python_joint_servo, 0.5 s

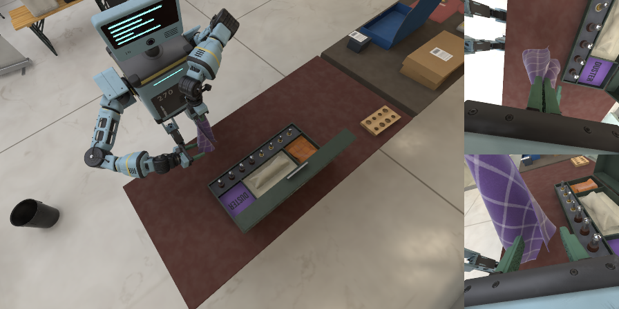R joints 77 52 -75 105 -51 44 -65, 449 -85 1042, 0 91 -40, 100 0 0, 60. L joints 148 9 -116 94 134 -75 -21, 401 3 1191, 0 0 -100, 100 0 0, 2. Torso joints 494. Base. Camera 1034 -203 2036, -40 21 -89, 60 79 -9
right.servo_j([1.347, 0.903, -1.304, 1.827, -0.883, 0.767, -1.138])
right.gripper.move(0.060)
left.servo_j([2.578, 0.156, -2.017, 1.648, 2.339, -1.303, -0.366])
left.gripper.move(0.002)
torso.move(0.494)
base.move(0.000, 0.000, 0.000)

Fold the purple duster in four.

right.servo_j([1.349, 0.901, -1.304, 1.826, -0.885, 0.766, -1.135])
left.servo_j([2.578, 0.157, -2.016, 1.648, 2.339, -1.303, -0.368])
left.gripper.move(0.000)
